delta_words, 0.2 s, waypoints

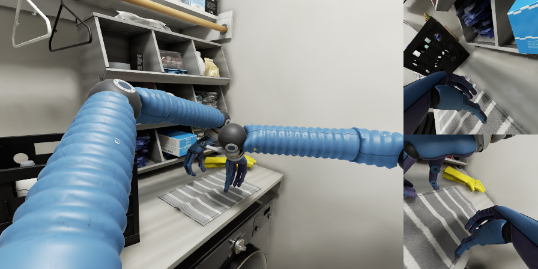R 121 365 692, -8 100 3, 52 2 85, 46, tips 15 11 144, 23 72 142, 6 72 142, -11 72 137. L 0 363 811, 3 100 2, 84 -4 54, 45, tips 15 -12 144, 23 -71 142, 6 -71 142, -10 -72 137. Camera 432, 1 24 97, 100 -5 0

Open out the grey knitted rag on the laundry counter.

R right 1 down 11 cw 1 open 1t500500500i499501500m500501500 L left 1 down 11 ccw 1 close 1t500500500i500500500m500500500r500500500
